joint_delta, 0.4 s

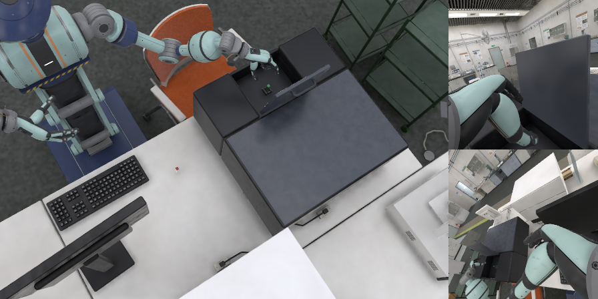R joints 81 34 -27 120 94 -89 117, 408 -37 709, -24 91 -35, 91 7 -42, 96, tips 15 -12 123, 21 106 124, 4 106 125, -13 107 122. L joints 20 38 39 98 11 -75 31, 499 712 409, 47 14 -87, -39 -85 -35, 47, tips 15 -5 125, 15 -89 126, 7 -44 74, -10 -40 66. Torso joints 480. Camera 1085 21 1969, -25 23 -94, 54 84 6

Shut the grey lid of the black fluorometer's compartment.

L518554469530595520402499i500500500m500500500r500500500
